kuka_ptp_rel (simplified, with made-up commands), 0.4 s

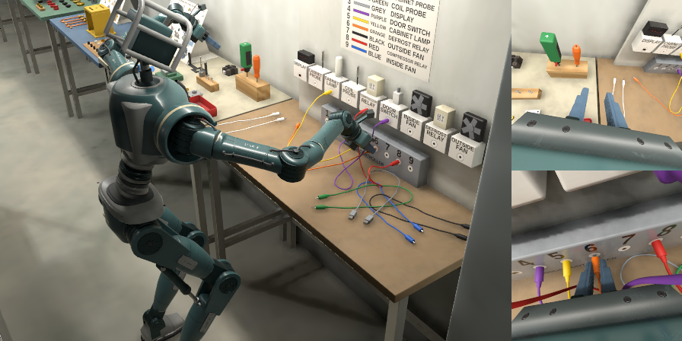R joints 70 44 -69 75 -128 56 34, 689 -308 68, 68 0 -73, 0 -100 1, 12. L joints 135 86 -104 113 -88 73 18, 468 388 304, 70 -14 -70, -20 -98 0, 30. Torso joints 329. Base. Camera -487 -1530 1021, 43 74 -53, 85 -52 -4

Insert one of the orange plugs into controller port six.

R: PTP_REL {A1 0.33, A2 -1.29, A3 0.04, A4 -2.32, A5 0.27, A6 -0.41, A7 -0.92}
R: GRIP(0.3)
L: PTP_REL {A1 -0.06, A2 -0.11, A3 -0.06, A4 -0.10, A5 -0.01, A6 -0.07, A7 0.00}
SET_base({forward -0.3, left 0.0, turn_left -0.04})
